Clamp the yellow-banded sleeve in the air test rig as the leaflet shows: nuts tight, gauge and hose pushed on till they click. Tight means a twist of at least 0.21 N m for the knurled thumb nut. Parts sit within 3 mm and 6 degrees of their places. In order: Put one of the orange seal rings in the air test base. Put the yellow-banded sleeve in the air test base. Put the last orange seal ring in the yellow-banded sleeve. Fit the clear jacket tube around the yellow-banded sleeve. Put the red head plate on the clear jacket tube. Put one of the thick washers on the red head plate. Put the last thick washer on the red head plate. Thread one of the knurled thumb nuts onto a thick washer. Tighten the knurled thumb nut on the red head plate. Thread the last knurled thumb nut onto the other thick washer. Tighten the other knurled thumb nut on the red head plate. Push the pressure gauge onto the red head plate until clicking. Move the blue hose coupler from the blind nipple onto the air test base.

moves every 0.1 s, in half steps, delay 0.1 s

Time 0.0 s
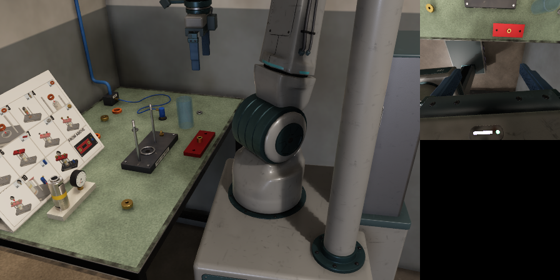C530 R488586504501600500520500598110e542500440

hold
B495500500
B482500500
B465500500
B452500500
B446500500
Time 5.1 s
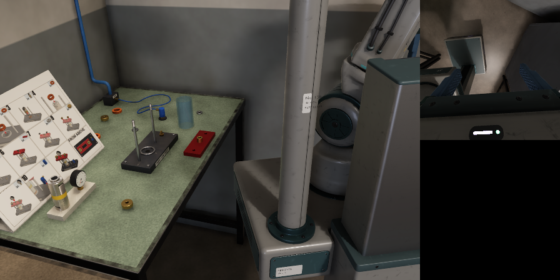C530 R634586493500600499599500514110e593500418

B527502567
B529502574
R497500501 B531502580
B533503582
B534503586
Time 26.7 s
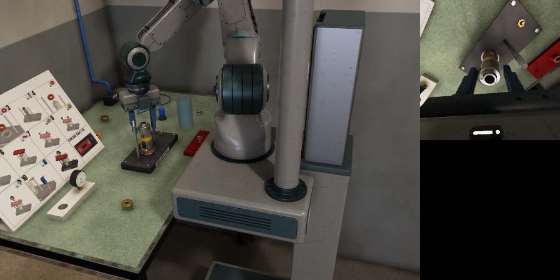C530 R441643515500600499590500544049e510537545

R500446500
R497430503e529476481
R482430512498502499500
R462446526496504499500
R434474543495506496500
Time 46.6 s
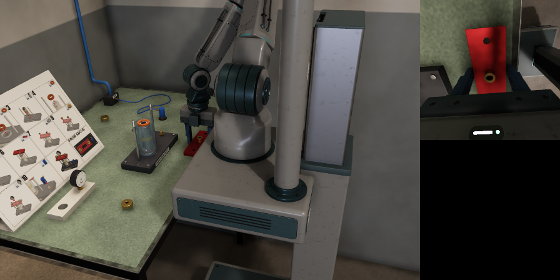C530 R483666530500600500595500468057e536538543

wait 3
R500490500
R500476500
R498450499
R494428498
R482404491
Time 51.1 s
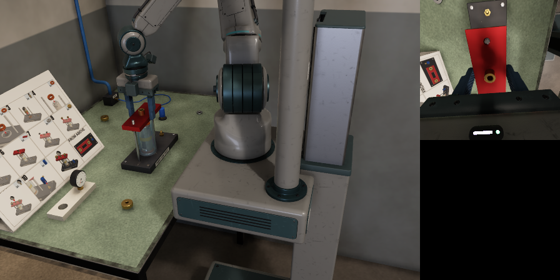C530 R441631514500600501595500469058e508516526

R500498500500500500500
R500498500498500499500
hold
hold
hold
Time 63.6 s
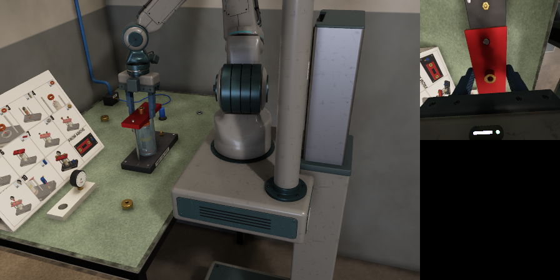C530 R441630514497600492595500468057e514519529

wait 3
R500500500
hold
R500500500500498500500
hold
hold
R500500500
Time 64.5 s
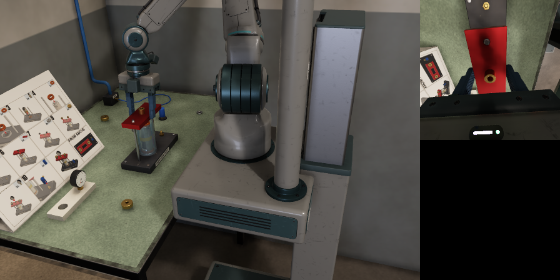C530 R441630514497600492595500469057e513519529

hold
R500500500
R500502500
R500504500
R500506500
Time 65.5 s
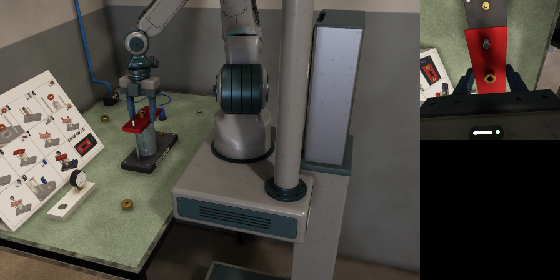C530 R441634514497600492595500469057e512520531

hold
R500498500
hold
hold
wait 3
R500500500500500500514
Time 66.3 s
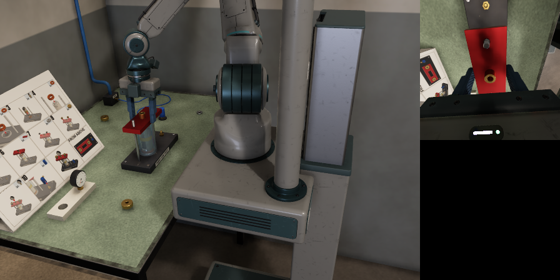C530 R441634514498600492595500469057e511520531

R500500500500500500512
hold
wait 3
R500488500
R502472501
R505450509
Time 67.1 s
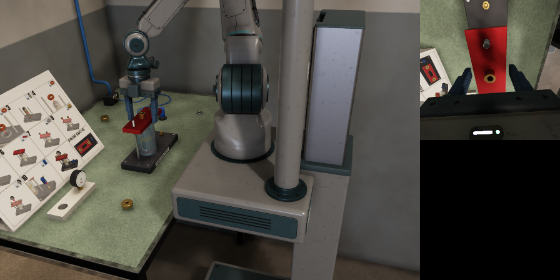C530 R441633514498600491595500469069e511520530

R512438520502500501500
R522448543
R533474564503500499500
R543512588e546522520
R551538600503500499472e543534532
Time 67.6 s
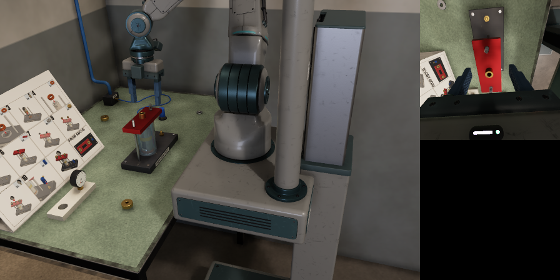C530 R445622521497600493595500469069e522517526

R555552606503500499500e539542537
R554552607505500498500e535542535
R554554607505500498500
R556554608505500498500
R556554608504500500500
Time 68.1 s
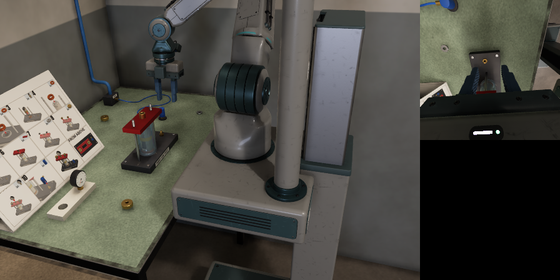C530 R458633548499600495595500469041e532527535

R554554607504500500500
R556554608505500498500
R554554607505500498500
R550550602505500498500
R546546591504500500500
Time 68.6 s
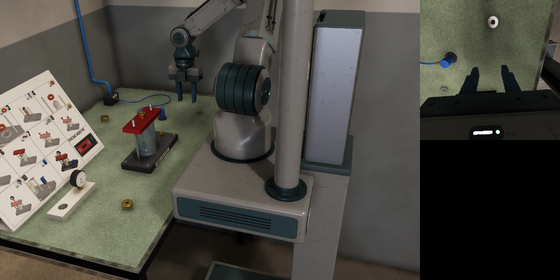C530 R472647575500600497595499469041e539540543

R533546569504500500500
R523546546
R509538521
R502526507
hold
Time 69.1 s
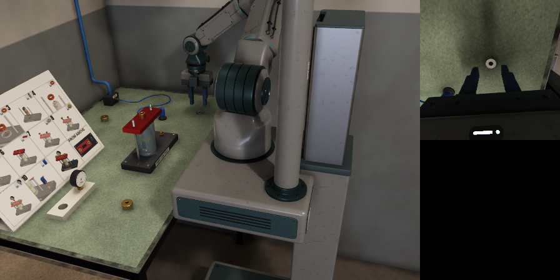C530 R480659590500600499595500469041e542551549

R500504500
hold
hold
R501506498
R501514498
R501524496
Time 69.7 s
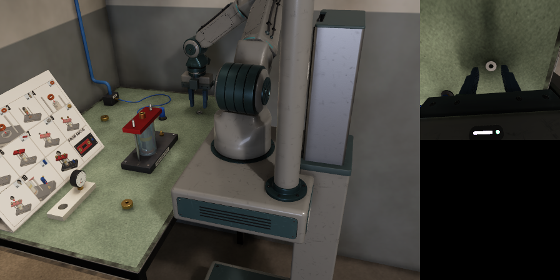C530 R480661590500600500595500469041e541552549

R501528498
R501524498
R500516500
R500508500
hold
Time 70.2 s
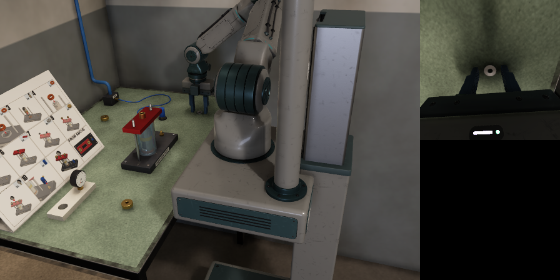C530 R480666590500600500595500469041e541555551

hold
R500500500500500500475
hold
hold
hold
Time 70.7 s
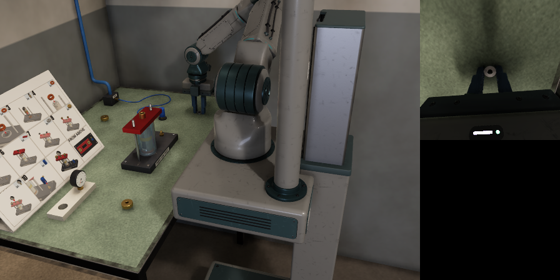C530 R481667590500600500595500469022e541556551

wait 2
R500486500
R499472497
R494450489
R486434475
R471426448
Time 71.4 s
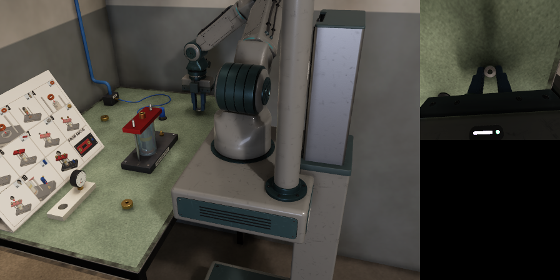C530 R480662589500600500595500469021e541552549

R457430423
R447432406e481436467
R442434402e477438465
R443434400e472440463
R442434397e468440462
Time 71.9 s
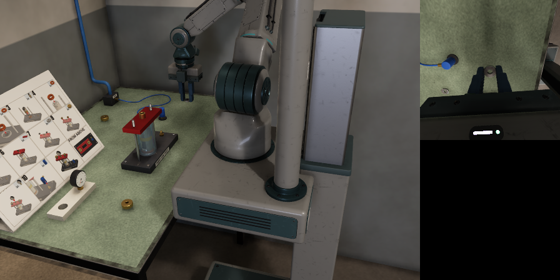C530 R470644571500600501595500469021e538536541

R443434398
R443434400
R444436403
R447440406
R453448417
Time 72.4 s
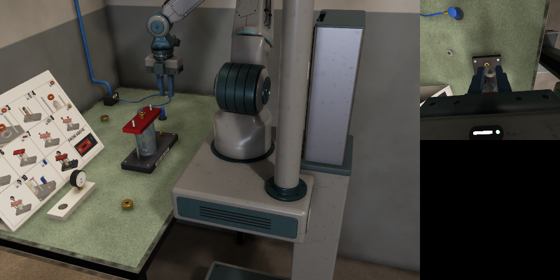C530 R456627545500600501595500469021e529521530

R460458433
R470478451e481488488
R479498466
R488512480
R497518492
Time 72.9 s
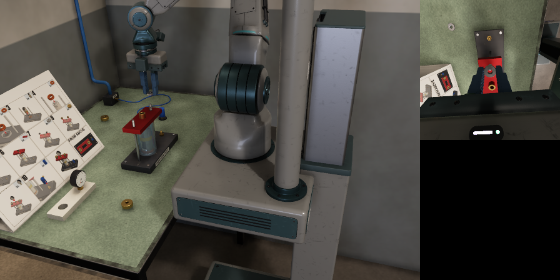C530 R447619529500600500595500469021e523515524

hold
hold
hold
R500500500
hold
R500504500
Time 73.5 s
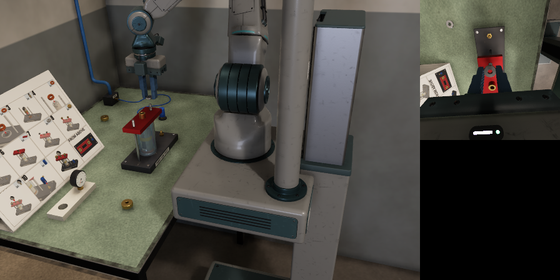C530 R446622528500600500595500469021e521515525

R499508497
R499510497
R499512497
R499512497
R500512496
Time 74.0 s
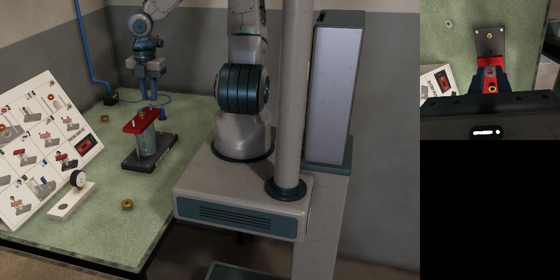C530 R446624528500600500595500469021e520516525

R499510497
R501512498
R500512500
R500512500
R500512500
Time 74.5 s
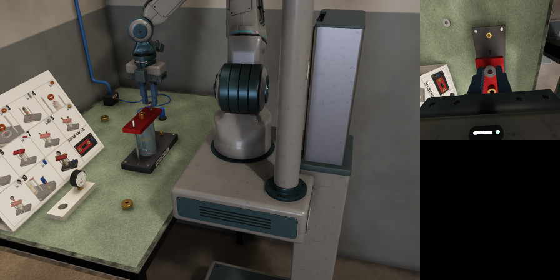C530 R446627527500600500595500469021e518517527

R500512500
R500512500
R500512500
R500512500
R500512500
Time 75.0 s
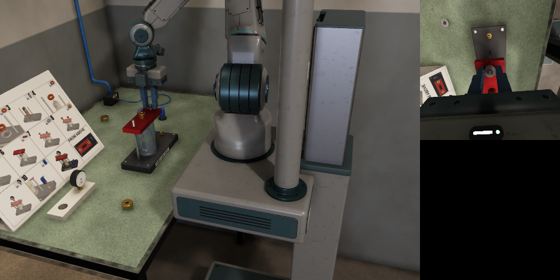C530 R446630528500600500595500469021e517518528

R500510500
hold
hold
R500502500500500500515
R500502500500500500514
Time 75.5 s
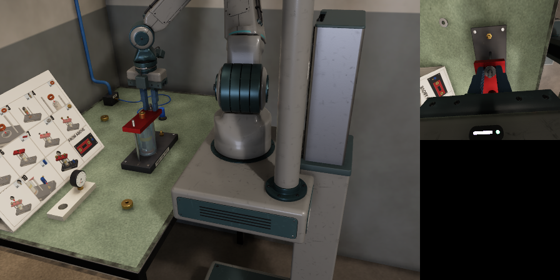C530 R446632527500600500595500469021e516519529

hold
hold
hold
hold
R500488500
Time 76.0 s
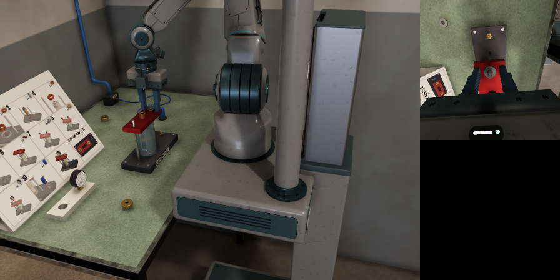C530 R446632528500600500595500469035e516519529

R499476502
R491466512
R481468527500500500507
R463490550
R451516571e469548552
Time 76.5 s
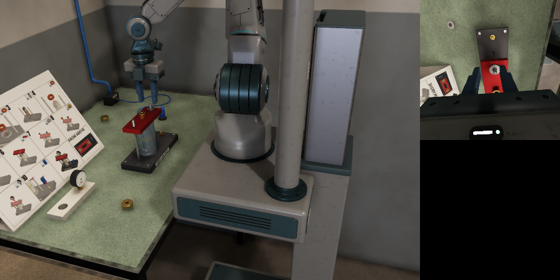C530 R444625531500600500595500469043e518518528

R439538588e455566566
R435548595e448574566
R437564589
R444578577
R458592559
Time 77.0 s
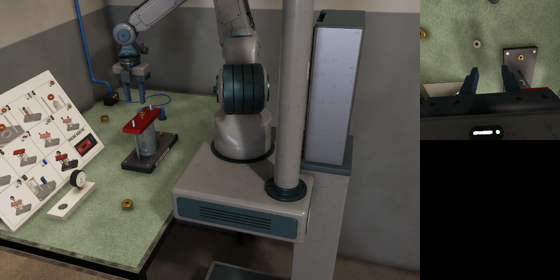C530 R427639554500600499595499469042e504537545

R471594540
R484586524
R493570512
R497548503
R498530499
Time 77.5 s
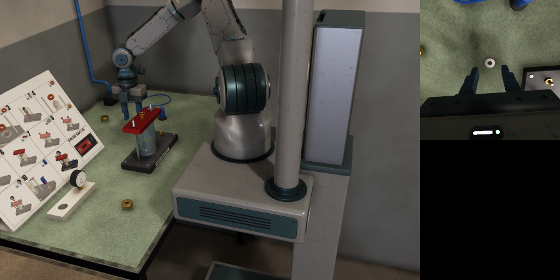C530 R423658560500600500595500469042e497550551

hold
R502504501
hold
hold
hold
R500506500
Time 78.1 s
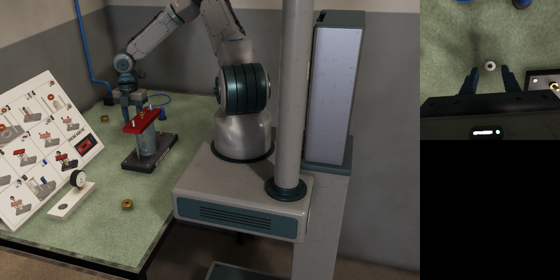C530 R423660560500600500595500469042e496552552

R500514500
R500524500
R498528499
R499524497
R501516498
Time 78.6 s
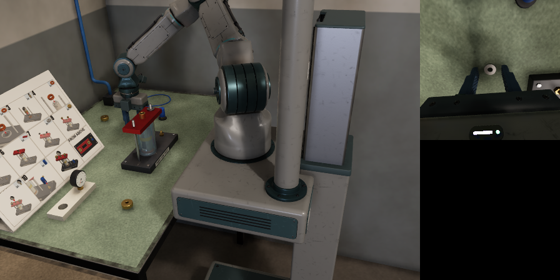C530 R423666560500600500595500469042e494555553

R500508500
R500504500
hold
R501500498500500500475
hold
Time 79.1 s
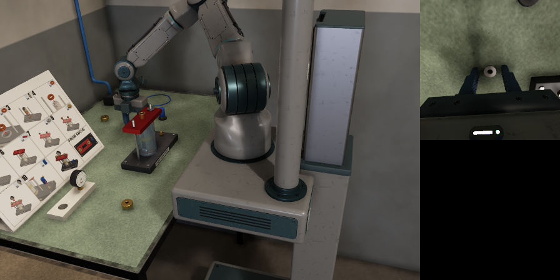C530 R423667560500600500595500469042e494556553

hold
hold
hold
R500498500500500500494
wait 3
R500490500
R500474500
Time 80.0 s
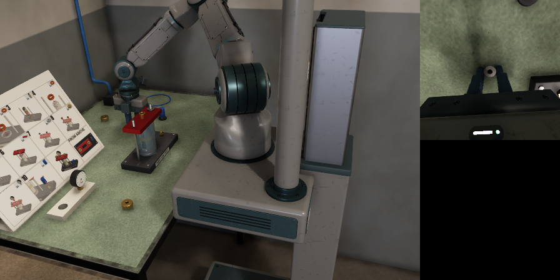C530 R423667559500600500595500469023e494555553

R501448498
R502424494
R505402481
R509392465
R515396439
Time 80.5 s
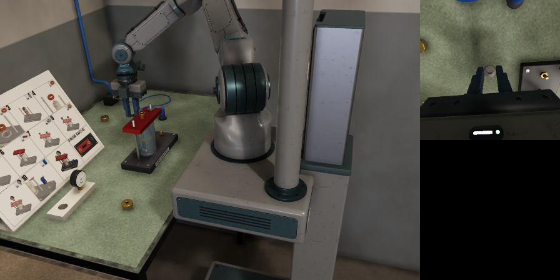C530 R424649557500600500595500469023e498546549

R519408419
R524426402
R526442392
R528452386
R528454384
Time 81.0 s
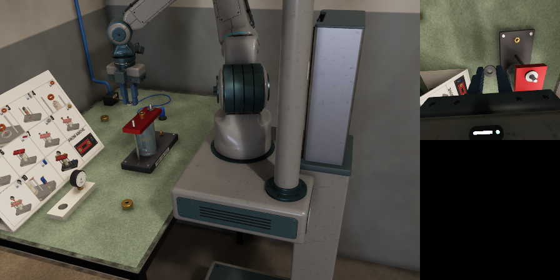C530 R429629535500600501595501469023e505527537

R528456386e518448445
R526458392
R521464407
R520472422
R515492441496502499500
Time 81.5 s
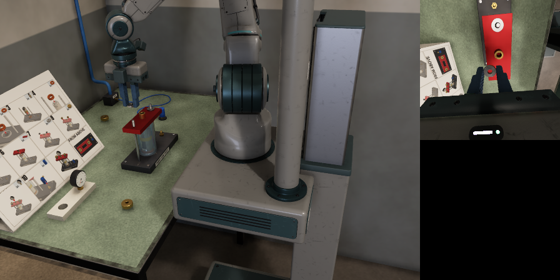C530 R436619507500600501595501469023e509511519

R509508461
R504518480498500499500
R501518492
R501512498
hold
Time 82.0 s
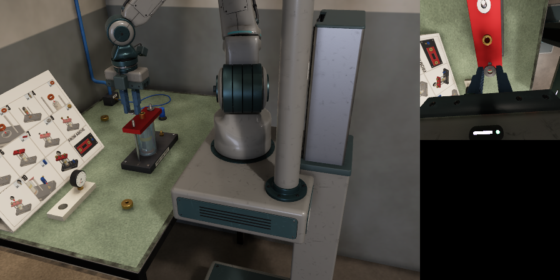C530 R438621502500600500595500469023e507511518

hold
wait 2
R498502499
R499506497
R497510497
R499512497
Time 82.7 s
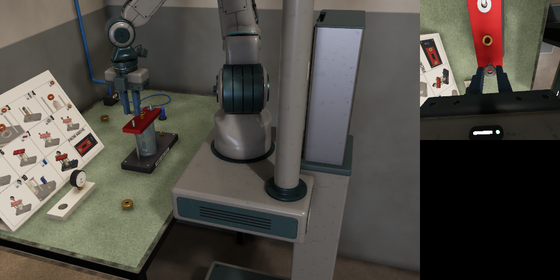C530 R437622501500600500595500469023e506511518

R499512497
R500512496
R500512496
R499512497
R500512500
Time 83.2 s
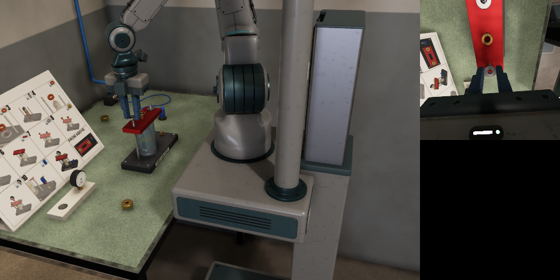C530 R437626501500600500595500469023e503512519

R500512500
R500512500
R500512500
R500512500
R500512500
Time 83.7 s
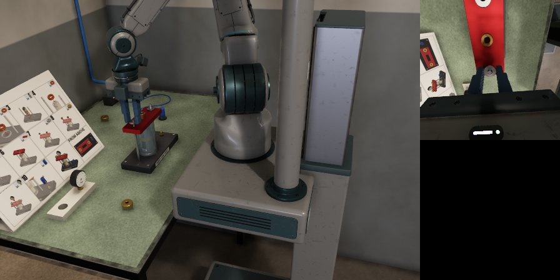C530 R437628501500600500595500469023e502513520

R500512500
R500512500
hold
hold
R500500500
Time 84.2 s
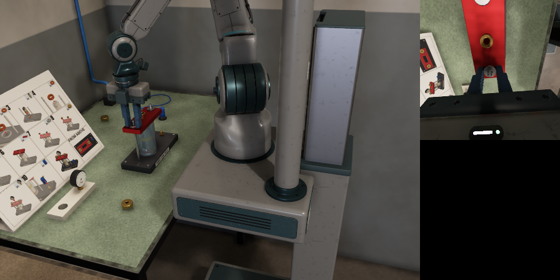C530 R437631501500600500595500469023e500514521

hold
hold
R500500500500500500515
R500500500500500500512
hold
hold
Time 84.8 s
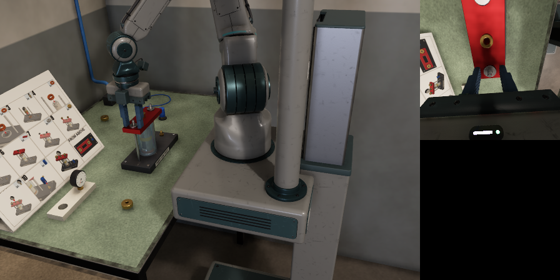C530 R437631501500600500595500469035e500514521

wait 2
R500486500
R501472498500498500500e521494495
R500464489500492500500
R500470478500482500500
R497492458500466500500
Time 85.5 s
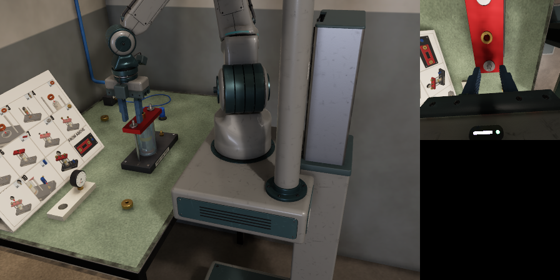C530 R437626499500600500596500472035e503513520

R499518442500452500513
R497538421500436500500
R498550407500424500500e418532517
R497556393500414500500e398542513
R498558390500410500500e386546505
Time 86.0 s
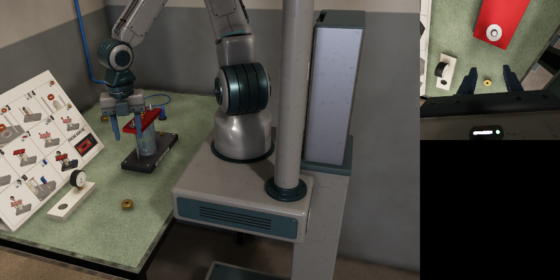C530 R436635479500600500595500531048e487518522

R499552394497414501500
R500548403497422501500
R499548420500434500500
R500550435500446500500
R500554457500462500500
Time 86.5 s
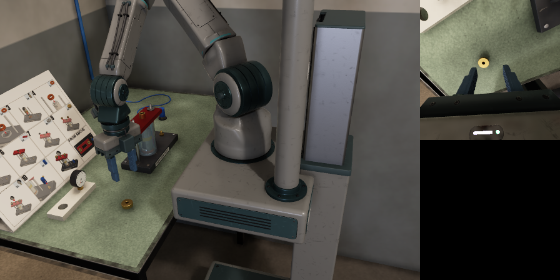C530 R436648456500600501558499582048e461530517

R500556478497476501500
R501546492500488500500e460544504
R501530498500494500500e476538512
R500514500e489522511
hold
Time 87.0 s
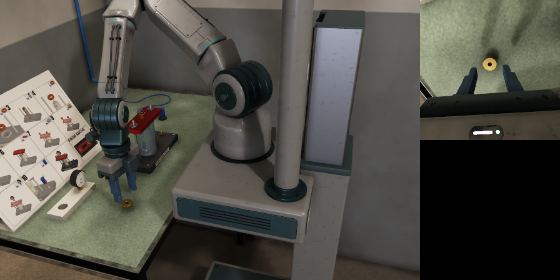C530 R436658453500600500547500588048e451540517

hold
hold
R500508500e493512506
R499518502e488530515
R499530502e480548522
R497536501e480548518
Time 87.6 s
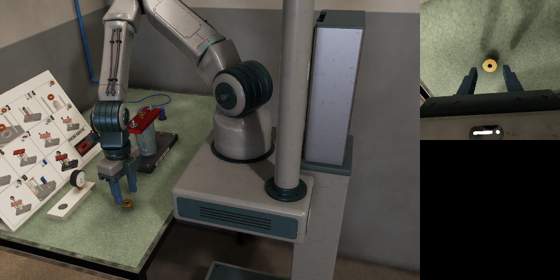C530 R436659453500600500547500588048e450542518

R500530500
R501520498
R501508498
R500504500
hold
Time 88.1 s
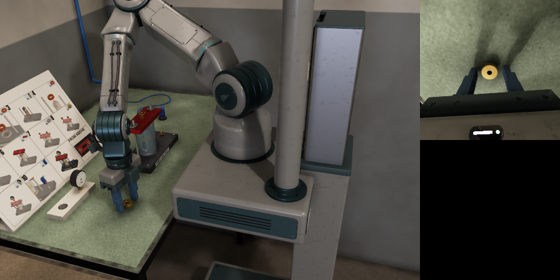C530 R436666453500600500547500588048e446550520

R500500500500500500474
hold
hold
hold
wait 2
R500488500
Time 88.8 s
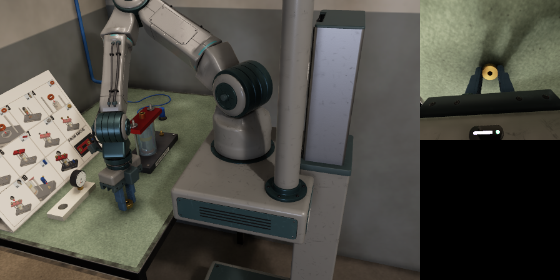C530 R436666453500600500547500588027e446550520

R499472502
R501450509500494500500
R502436518500486500500
R501430535499468502500
R500432554499450502500
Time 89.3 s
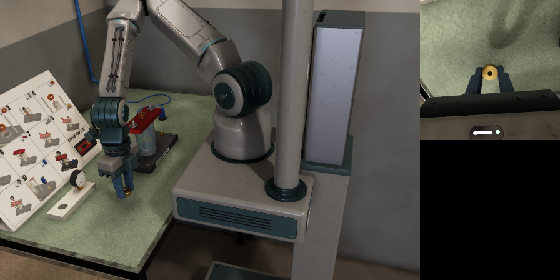C530 R436655455500600500541500591027e453543522

R500430575500432500500
R500424586500422500500
R500420592501416503500
R502420593501414503500e623506564
R502424589502418501500e610522559
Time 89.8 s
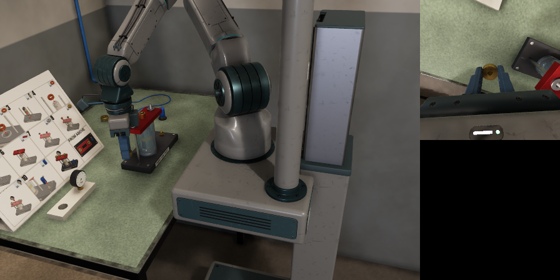C530 R436636475499600500480500598027e480535536

R500430582502424501500e593528547
R499440573502434501500e577528535
R501446563502442501500e561526526
R499456551502452501500
R498466542502460501500
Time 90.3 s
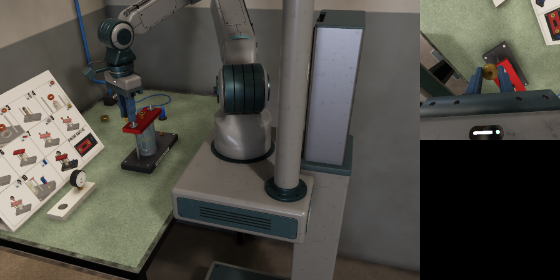C530 R436620494500600500429500570027e503541547

R501488530500472500500
R500504522500480500500
R500516511
R499518504
R500512500
